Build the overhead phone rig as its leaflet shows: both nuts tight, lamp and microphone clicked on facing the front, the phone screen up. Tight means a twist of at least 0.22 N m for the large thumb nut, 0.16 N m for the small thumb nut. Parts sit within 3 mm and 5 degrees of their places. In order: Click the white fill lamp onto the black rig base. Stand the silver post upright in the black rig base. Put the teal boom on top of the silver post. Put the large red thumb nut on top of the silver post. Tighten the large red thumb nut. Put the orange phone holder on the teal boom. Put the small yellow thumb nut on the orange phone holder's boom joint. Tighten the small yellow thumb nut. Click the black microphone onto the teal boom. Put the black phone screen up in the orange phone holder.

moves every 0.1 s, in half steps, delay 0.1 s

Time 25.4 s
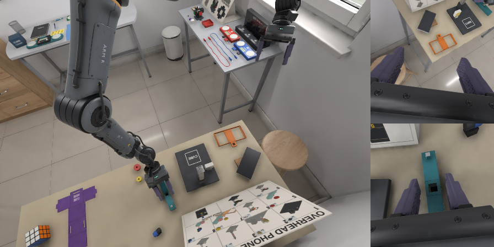C559 R461695279534568435412499453045e432572312 L573620395478568430405501531094e571575513

R500500500500500500460
R500500500500500500460
R500500500500500500460
hold
R500500500500500500466
hold
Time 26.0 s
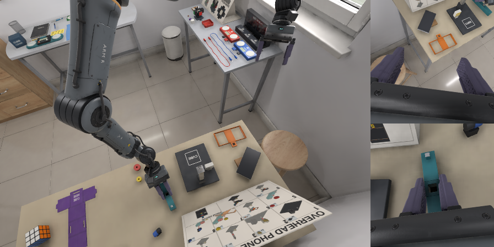C559 R461695279534568435412499453026e432572312 L573620395478568430405501531094e571575513

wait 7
R500482500
R502458501
R510428503e486442457
R519404511500502500500e483426452
R531398516500506500500e482426459
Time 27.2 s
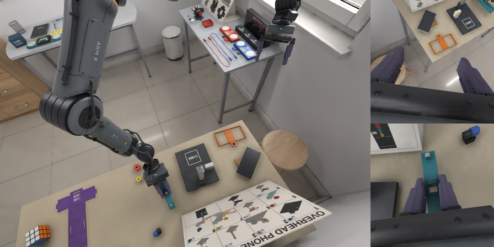C559 R462686280533568435412499453025e430565306 L573620395478568430405501531094e571576513

R539402519500508497500
R547402521500508497500
R553402521500508500500
R560404519500510500500
R566410521498510499500
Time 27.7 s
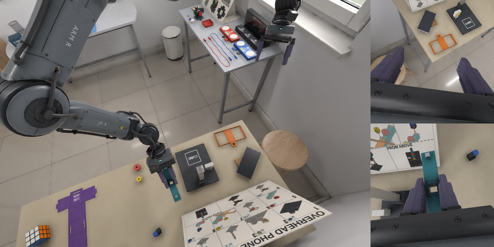C559 R474659285529569433408499460025e426546298 L573620395478568430405501531094e571575513

R572418523498508499500
R572426526500508500500
R575432526500506500500
R572446526498504499500
R550482518498504499500
